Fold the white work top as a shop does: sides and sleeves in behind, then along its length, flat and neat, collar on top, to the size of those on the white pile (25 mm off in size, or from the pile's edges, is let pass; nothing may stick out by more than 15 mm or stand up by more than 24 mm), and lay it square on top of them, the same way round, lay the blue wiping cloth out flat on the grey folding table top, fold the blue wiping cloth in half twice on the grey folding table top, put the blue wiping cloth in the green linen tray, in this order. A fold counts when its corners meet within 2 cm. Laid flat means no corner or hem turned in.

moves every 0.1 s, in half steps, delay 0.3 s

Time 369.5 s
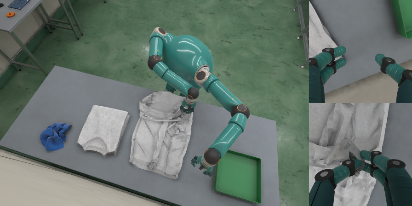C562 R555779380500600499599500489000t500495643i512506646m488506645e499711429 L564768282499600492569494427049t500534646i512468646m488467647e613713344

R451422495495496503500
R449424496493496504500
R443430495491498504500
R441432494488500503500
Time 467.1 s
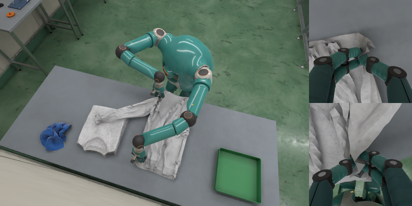C562 R508783411500600500421500561000t500488646i512504646m488504647e447716456 L474792301494598481414504550000t500505643i512492645m488492645e546728342

R546510486499490498500 L528504491503496501500
R538508489500492500500 L522504493503496501500
R527508494500494500500 L514506495502496499500
R512500497 L505500497
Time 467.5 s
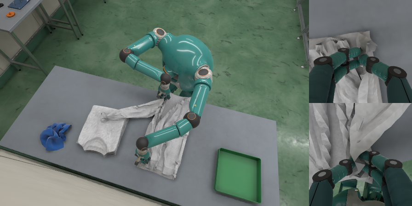C562 R517784408500600500416500554000t500488646i512504646m488504647e454716448 L480792299494598483412503547000t500505643i512492645m488492645e550727340

R504500499
L500500500
hold
hold
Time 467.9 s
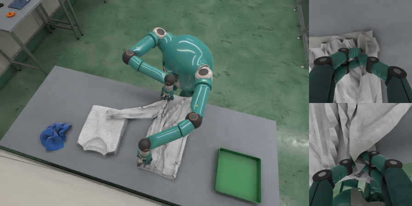C562 R522785407500600500414500551000t500489646i512504646m488504647e459716445 L483793298495599484411503545000t500505643i512492645m488492645e553727339

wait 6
R503504498 L504502499
R509508496500498500500 L508504497
R518516495500496500500 L512506497
R523520494500496500500 L514508495
R523522494500496500500 L516510494
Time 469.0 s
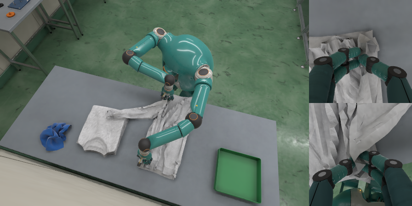C562 R522786407500600500414500551000t500489646i512504646m488504647e459716444 L483793298495599484411503545000t500505643i512492645m488492645e553727339

R522522493 L516510494
R520524494500496500500 L514510495501498502500
R518526495500496500500 L514510495
R516526494500496500500 L514512495500496500500
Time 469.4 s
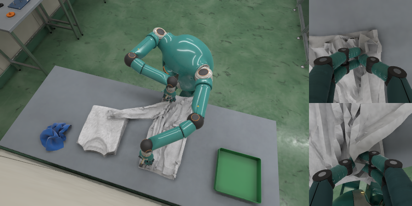C562 R527789406500600500413500549000t500489646i512504646m488504647e462719441 L486795297495599484411503545000t500505643i512492645m488492645e555727338

R514526495500496500500 L512512497500496500500
R512522497 L511510498
R508516497499498498500 L508508497500498500500
hold
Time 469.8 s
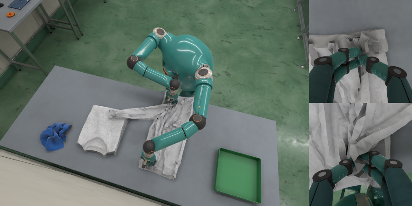C562 R531795405500600500412500547000t500489646i512504646m488504647e466722439 L489797296495599484410503543000t500505643i512492645m488492645e558728338

R502502499
hold
hold
hold
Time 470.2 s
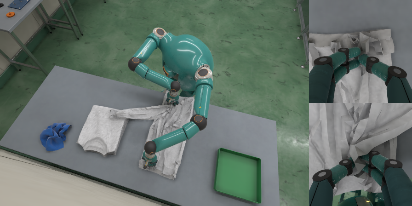C562 R532798404500600500411500545000t500489646i512504646m488504647e468725438 L490799296495599484409502542000t500505643i512492645m488492645e560729337

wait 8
R498498501 L503498501
R497496502t500514494i500492496m500489495 L504496499t500494497i500507497m500506497
R497496502t500503497i500503499m500502498 L505494497t500506501i500497500m500496500
R497496502t500490499i500516500m500516499 L503496498t500515502i500488501m500488501
Rt500487500i500518500m500519499 L502498499t500517503i500486502m500486502
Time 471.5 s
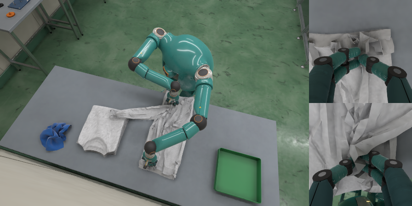C562 R532798404500600500411500545000t500489646i512504646m488504647e467725438 L490799296495599484409503542000t500505643i512492645m488492645e560729337

Rt500487501i500516501m500517500 Lt500513502m500490501
Rt500494500i500508500m500508500 Lt500506501
Rt500498500 Li500498500m500498500
hold
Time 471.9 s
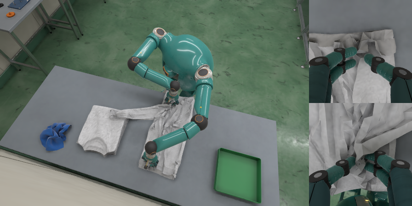C562 R532798404500600500411500545017t500481645i512516646m488515646e467724438 L491798295495599484409503542017t500517645i512483646m488483646e561728337

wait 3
Ri500499500
hold
hold
R500482500 L503482501
R497462499 L507462503
R482448498501498502500 L514446507
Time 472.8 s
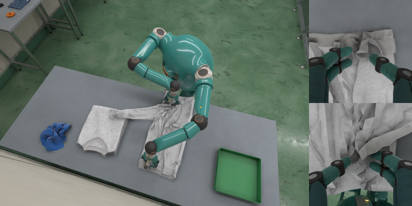C562 R532798404500600500411500545031t500475645i512523646m488523646e467724438 L491798295495599484409503542028t500523646i512478647m488478647e560728337

R466446496501496502500 L524444510502500499500
R449452493500494500500 L531448513
R436464490500490500500 L537458516504502499500
R423474489500488500500 L543466517506502498500
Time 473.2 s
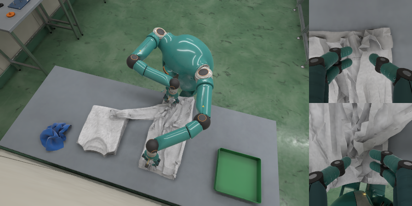C562 R529789404500600500410500544030t500475645i512523646m488523646e466720439 L493789296495599484409503542028t500523646i512478647m488478647e563725337

R416478487500488500500 L543470517
R413480486500488500500 L544472519503502498500
R412482487501490502500 L546474518504502499500
R413482489501490502500 L547474516506502498500
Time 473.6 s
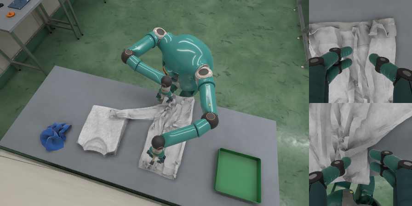C562 R515782402500600500407500538030t500475645i512523646m488523646e457716446 L502780300496599486410502543028t500523646i512478647m488478647e572719336

R415482488500488500500 L547474516
R413482486500488500500 L546472518503502498500
R415484485500488500500i500501500 L546474518505502497500
R415486485500488500500 L546476518
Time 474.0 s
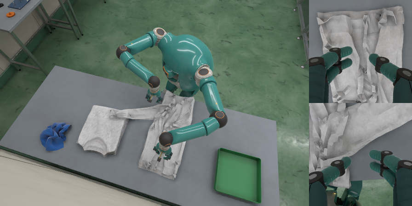C562 R496778399500600500405500530030t500475645i512523646m488523646e448716454 L512775304496599489410501544028t500523646i512478647m488478647e583716336

R414490483500490500500t500498500i500503500m500502500 L546478518504500499500
R416494482500492500500 L546478518504500499500
R414500480500492500500t500497500i500503500m500504500 L548480518506500498500
R413504479499492498500 L548482518505500497500
